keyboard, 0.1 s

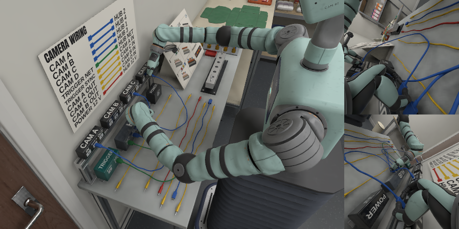R -100 688 923, -19 98 3, -35 -4 -93, 3, tips 16 28 91, 16 49 91, 6 38 52. L -115 794 713, -24 96 13, -42 2 -91, 6, tips 16 -26 91, 15 -51 93, 6 -38 53. Base. Camera 829, 0 72 70, 100 0 0

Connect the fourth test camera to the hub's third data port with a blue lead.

R> a2 q2 x3 L> a2 f1 w1 e1 x6
